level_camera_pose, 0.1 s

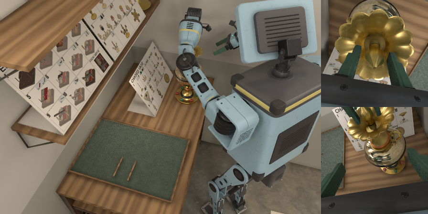R 306 865 1228, -78 61 12, 28 17 95, 110. L 165 889 1261, -1 100 0, -27 0 -96, 46. Base. Camera 1274, -1 74 67, 100 1 0
R577716557422561512528517595110 L541722565499600500473500404046 B500500500

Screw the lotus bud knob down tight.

L542722565499600500499500400046
